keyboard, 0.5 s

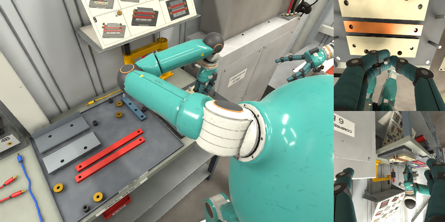R 526 532 728, -83 56 2, -2 0 -100, 126, tips 0 -75 146, 12 74 147, -12 74 147. L 156 577 617, 0 100 0, 78 0 62, 0, tips 0 8 144, 12 -8 146, -12 -4 145. Base. Camera 683, 0 74 67, 100 0 0

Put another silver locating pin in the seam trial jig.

L> d32 f14 w11
